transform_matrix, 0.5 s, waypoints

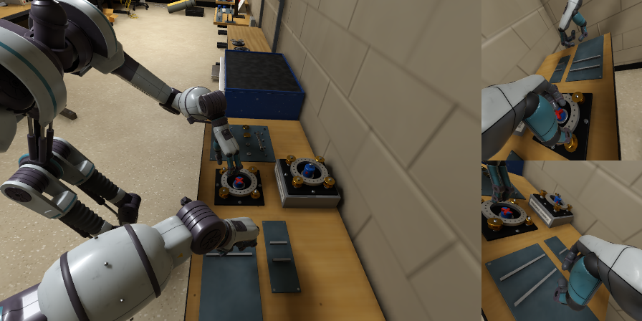R 607 -365 903, -1 1 -100, 91 42 -1, 10, tips 24 37 133, 26 79 135, 8 54 93. L 575 -15 900, 1 -1 -100, -61 79 -1, 55, tips 21 -20 153, 34 -96 154, 9 -96 154. Base. Camera 548 -707 1554, 9 74 -66, 100 -5 8
right matrix: -0.419 0.908 -0.011 0.607 0.908 0.419 0.007 -0.365 0.011 -0.007 -1.000 0.903; gripper: 0.010; thumb: 0.024 0.037 0.133; index: 0.026 0.079 0.135; middle: 0.008 0.054 0.093
left matrix: -0.789 -0.615 0.011 0.575 -0.615 0.789 -0.009 -0.015 -0.004 -0.014 -1.000 0.900; gripper: 0.055; thumb: 0.021 -0.020 0.153; index: 0.034 -0.096 0.154; middle: 0.009 -0.096 0.154
base: 0.000 0.000 0.000

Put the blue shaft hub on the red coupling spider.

right matrix: -0.419 0.908 -0.012 0.607 0.908 0.419 0.005 -0.365 0.010 -0.009 -1.000 0.903; index: 0.026 0.080 0.135
left matrix: -0.635 -0.773 -0.001 0.583 -0.773 0.635 -0.002 0.187 0.002 0.000 -1.000 0.907; index: 0.034 -0.095 0.154
